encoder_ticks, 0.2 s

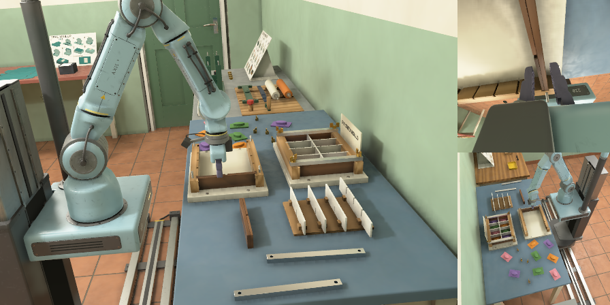R joints -10 23 3 133 -10 27 9, 411 82 75, 0 0 -100, 0 -100 0, 24. Torso joints 530. Base. Camera 409 -1046 603, 3 92 -39, 100 -6 -7
1930,2314,2086,3563,1934,2360,2155,24,530,0,0,2048

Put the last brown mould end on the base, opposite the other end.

1976,2282,2110,3555,1911,2407,2065,24,530,0,0,2048
